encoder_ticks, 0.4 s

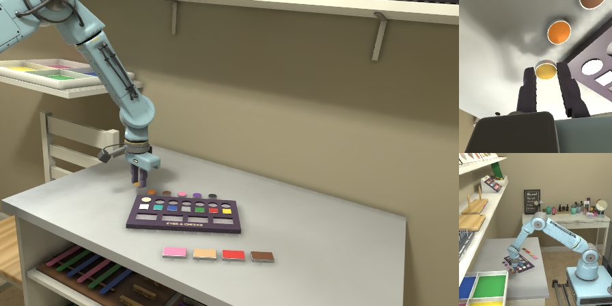R joints 8 51 -12 98 8 38 -29, 577 -150 44, 0 0 -100, -19 -98 0, 24. Torso joints 530. Camera -145 -758 478, 86 39 -34, 45 -89 10
2139,2626,1910,3167,2138,2479,1716,24,530

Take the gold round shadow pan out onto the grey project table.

2125,2630,1912,3170,2144,2470,1730,0,530
